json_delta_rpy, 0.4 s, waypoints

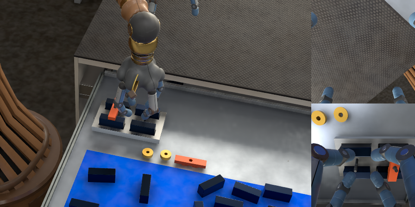R 722 -221 108, 1 1 -100, -80 60 -1, 47, tips 0 -33 178, 33 0 178, 0 34 179, -34 1 179. L 670 94 276, 0 0 -100, 0 -100 0, 195, tips 0 110 179, 110 0 179, 0 -110 179, -110 0 179. Camera 1051 -1281 1147, -19 71 -68, 94 33 8

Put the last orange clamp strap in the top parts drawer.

{"right": {"position": {"x": -75.3, "y": 20.4, "z": -6.4}, "rotation": {"roll": -0.1, "pitch": 0.6, "yaw": 0.0}, "thumb": {"thumb_x": 0.0, "thumb_y": -0.1, "thumb_z": 0.0}, "index": {"index_x": 0.4, "index_y": -0.1, "index_z": -0.6}, "middle": {"middle_x": 0.1, "middle_y": 0.1, "middle_z": 0.1}, "ring": {"ring_x": 0.1, "ring_y": 0.0, "ring_z": 0.0}}, "left": {"position": {"x": 0.0, "y": -0.1, "z": 0.1}, "rotation": {"roll": 0.1, "pitch": -0.1, "yaw": 0.0}}}
